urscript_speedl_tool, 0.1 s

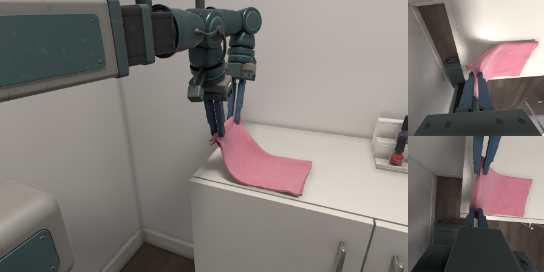R 25 252 590, 12 95 27, 91 0 -42, 7. L 71 253 682, -13 95 -27, 91 0 -42, 8. Camera 1175, -1 41 91, 100 3 0

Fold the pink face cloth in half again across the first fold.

speedl(in_tool([0.000, 0.019, -0.001, 0.00, 0.00, 0.00]), a=5) # right
rq_move(241) # right
speedl(in_tool([0.000, 0.020, 0.000, 0.00, 0.00, 0.00]), a=5) # left
rq_move(241) # left
